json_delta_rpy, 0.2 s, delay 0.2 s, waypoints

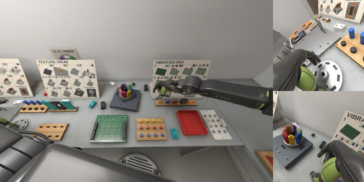R 479 -6 164, -17 38 -91, 91 42 0, 28, tips 15 17 124, 15 77 125, 6 43 74, -10 40 66, -21 39 59. L 113 829 53, 11 1 -99, 9 -100 0, 65, tips 15 -7 124, 23 -87 126, 6 -86 126, -10 -40 66, -21 -39 59. Base. Camera 97 23 609, 64 16 -75, 25 -97 0

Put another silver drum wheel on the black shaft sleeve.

{"right": {"position": {"x": 0.1, "y": 0.0, "z": 0.1}, "rotation": {"roll": -0.1, "pitch": 0.1, "yaw": -0.3}, "grip": 0.30, "thumb": {"thumb_x": -0.1, "thumb_y": 0.1, "thumb_z": 0.0}, "index": {"index_x": 0.2, "index_y": -0.2, "index_z": -0.7}, "middle": {"middle_x": -0.1, "middle_y": 0.1, "middle_z": -0.2}, "ring": {"ring_x": -0.1, "ring_y": -0.1, "ring_z": 0.2}, "little": {"little_x": 0.3, "little_y": 0.0, "little_z": 0.0}}, "left": {"position": {"x": -0.8, "y": -0.9, "z": -14.9}, "rotation": {"roll": 0.0, "pitch": 0.4, "yaw": -0.5}, "grip": 0.52, "thumb": {"thumb_x": 0.0, "thumb_y": -5.3, "thumb_z": 0.0}, "index": {"index_x": 0.0, "index_y": 6.3, "index_z": -0.9}, "middle": {"middle_x": -0.1, "middle_y": 6.4, "middle_z": 0.1}, "ring": {"ring_x": -0.1, "ring_y": 0.3, "ring_z": -0.5}, "little": {"little_x": -0.5, "little_y": -0.7, "little_z": -0.7}}, "base": {"forward": 0.2, "left": -0.8, "turn_left": 0.0}}
